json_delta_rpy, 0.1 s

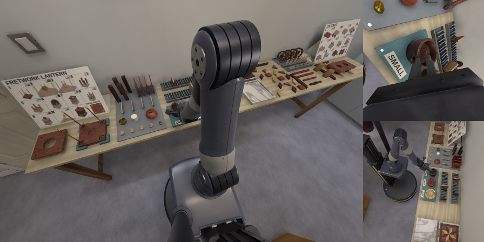R 469 61 886, 70 9 -71, 70 8 71, 16. Base. Head -12 57. Camera 9 140 1486, 53 -11 -84, -20 -98 0

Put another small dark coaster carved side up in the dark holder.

{"arm": {"position": {"x": -3.2, "y": 0.0, "z": 3.0}}}
